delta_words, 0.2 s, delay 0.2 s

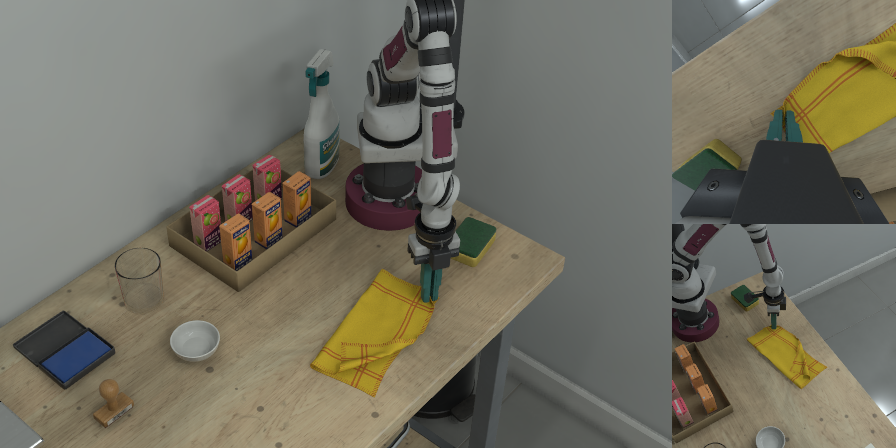R 164 1326 1309, 0 100 0, -96 0 -28, 5. Camera 2245, 0 66 75, 100 0 0

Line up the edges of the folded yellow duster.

R left 4 up 27 near 4 cw 2 open 24
